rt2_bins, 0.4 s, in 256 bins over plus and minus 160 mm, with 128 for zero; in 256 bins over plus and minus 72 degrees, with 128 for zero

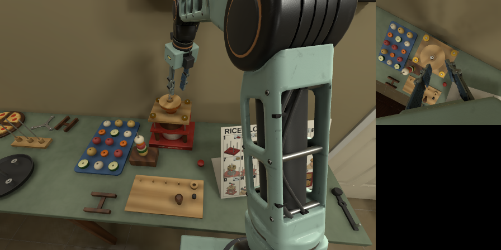R 580 225 318, 17 15 -97, 66 -75 0, 44. Base. Head 4 46. Camera 0 141 706, 69 5 -72, 7 -100 0

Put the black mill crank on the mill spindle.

0 105 39 135 126 130 118 174 128 128 128 128 128
